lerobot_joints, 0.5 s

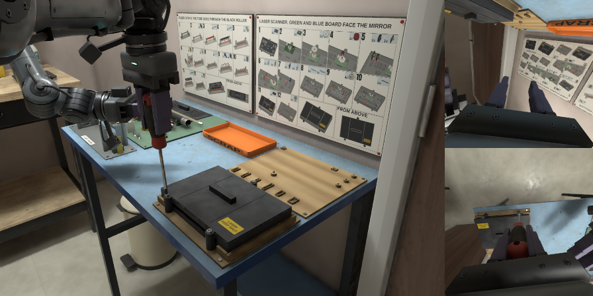R joints -18 23 -47 122 26 -94 20, 215 -102 187, 1 1 -100, -9 100 1, 31. L joints 7 33 -90 76 52 28 40, 317 53 162, 70 -71 0, 71 70 0, 44. Torso joints 728. Base. Camera -34 -605 385, 56 72 -41, 78 -63 -3
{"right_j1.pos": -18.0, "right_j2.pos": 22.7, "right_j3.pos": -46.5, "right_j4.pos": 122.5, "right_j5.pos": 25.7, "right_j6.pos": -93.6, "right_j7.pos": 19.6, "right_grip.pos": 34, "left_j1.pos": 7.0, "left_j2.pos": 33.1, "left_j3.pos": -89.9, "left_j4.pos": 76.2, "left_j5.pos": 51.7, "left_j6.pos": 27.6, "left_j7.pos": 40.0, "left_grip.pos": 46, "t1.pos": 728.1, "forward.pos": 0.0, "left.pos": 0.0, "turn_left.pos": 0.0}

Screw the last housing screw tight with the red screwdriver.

{"right_j1.pos": -10.4, "right_j2.pos": 24.1, "right_j3.pos": -56.8, "right_j4.pos": 119.8, "right_j5.pos": 47.2, "right_j6.pos": -96.1, "right_j7.pos": 73.0, "right_grip.pos": 0, "left_j1.pos": 7.1, "left_j2.pos": 33.2, "left_j3.pos": -89.9, "left_j4.pos": 76.3, "left_j5.pos": 51.7, "left_j6.pos": 27.5, "left_j7.pos": 40.0, "left_grip.pos": 46, "t1.pos": 727.8, "forward.pos": 0.1, "left.pos": 0.1, "turn_left.pos": 0.0}
